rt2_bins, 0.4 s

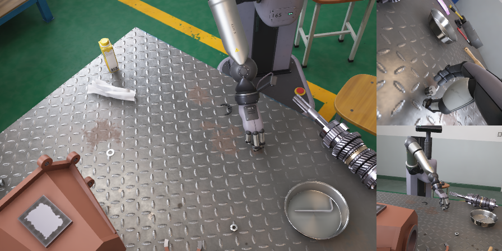R 563 -176 23, 7 1 -100, 100 5 7, 38, tips 12 14 105, 20 65 105, 5 64 105, -8 34 55. Camera 1156 -350 930, -59 -1 -80, 9 99 -8

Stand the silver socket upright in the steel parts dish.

0 128 128 123 128 128 128 135 128 128 128 128 128 128 128 128 128 128 128 128
